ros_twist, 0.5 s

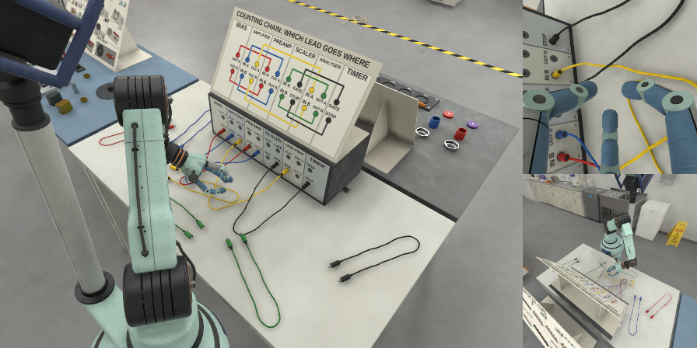R 374 244 81, 47 -67 -58, -27 51 -81, 30, tips 0 -23 147, 20 11 147, -20 12 147. Base. Camera -130 -355 925, 52 46 -72, 66 -75 0

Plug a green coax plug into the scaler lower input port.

twist: {linear: {x: -0.186, y: 0.080, z: -0.027}, angular: {x: -0.01, y: 0.11, z: -1.08}}
gripper: {position: 0.030}
thumb: {thumb_x: 0.000, thumb_y: 0.000, thumb_z: 0.000}
index: {index_x: 0.000, index_y: 0.000, index_z: 0.000}
middle: {middle_x: 0.000, middle_y: 0.000, middle_z: 0.000}
cmd_vel: {linear: {x: 0.000, y: 0.000}, angular: {z: 0.000}}
